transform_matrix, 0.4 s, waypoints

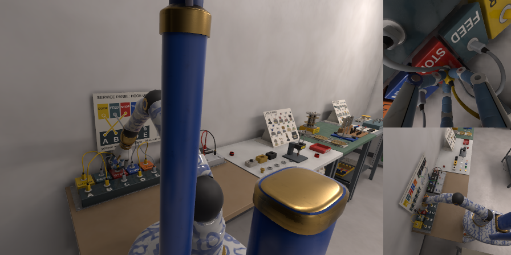R 713 21 70, 39 16 -91, 86 29 42, 9, tips 0 -10 144, 13 4 145, -12 6 145. Base. Camera -272 291 611, 76 -57 -30, -58 -81 6
matrix: -0.336 0.859 0.386 0.713 0.942 0.294 0.164 0.021 0.028 0.419 -0.908 0.070; gripper: 0.009; thumb: 0.000 -0.010 0.144; index: 0.013 0.004 0.145; middle: -0.012 0.006 0.145
base: 0.000 0.000 0.000

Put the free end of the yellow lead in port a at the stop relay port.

matrix: -0.335 0.861 0.383 0.713 0.942 0.294 0.163 0.021 0.028 0.415 -0.909 0.069; gripper: 0.000; thumb: 0.000 -0.007 0.143; index: 0.003 0.001 0.140; middle: -0.003 0.001 0.140
